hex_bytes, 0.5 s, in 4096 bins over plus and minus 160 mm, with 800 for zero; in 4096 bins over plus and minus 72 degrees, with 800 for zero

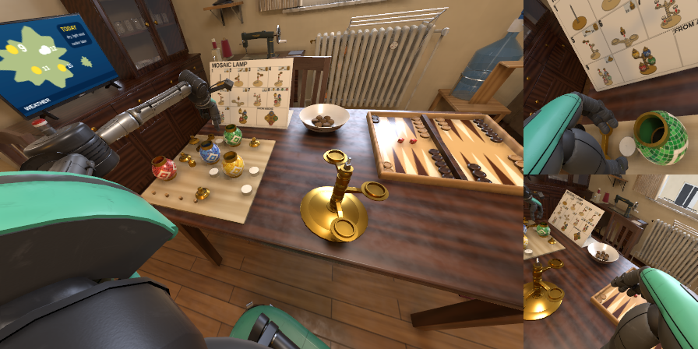R 434 130 134, -36 92 13, -12 -19 98, 96, tips 15 -12 123, 21 106 124, 4 106 125, -13 107 122, -28 104 102. L -227 357 655, 1 100 0, 21 0 -98, 40, tips 15 -19 125, 23 -74 126, 6 -74 126, -10 -40 66, -21 -39 59. Base. Head 35 37. Camera 476, -8 72 69, 99 11 0

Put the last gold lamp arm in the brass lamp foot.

8008008008008008000008008008008008008008008008008008008008008008005A0454A567F68026D096F800800800800800800800800800800800800800800800800800800800800
